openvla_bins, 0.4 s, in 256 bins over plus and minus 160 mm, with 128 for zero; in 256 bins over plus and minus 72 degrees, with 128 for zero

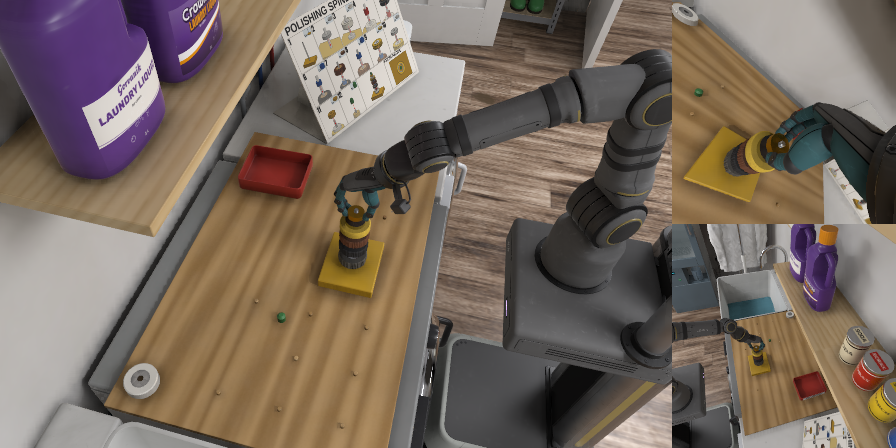R 38 -21 958, -1 65 76, -90 -34 28, 25, tips 14 21 104, 20 59 105, 5 59 105. Base. Camera 902, 3 -64 -76

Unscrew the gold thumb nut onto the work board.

128 128 129 130 92 85 30 128 128 128 128 128 128 128 128 128 128 128 128
